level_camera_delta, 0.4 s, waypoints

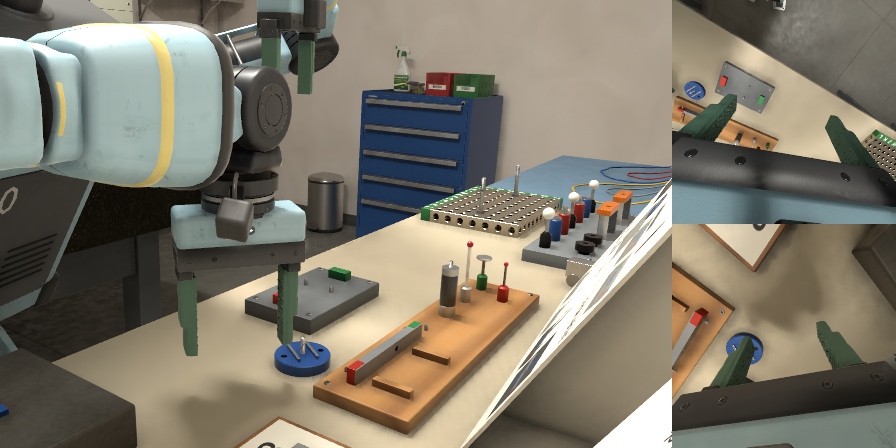R -81 254 534, 0 100 0, -94 0 -34, 77. L -61 46 868, 0 100 0, 30 0 95, 110. Camera 310, 1 26 96, 100 -4 0

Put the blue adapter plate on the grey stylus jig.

R552508547500495499500 L500500500
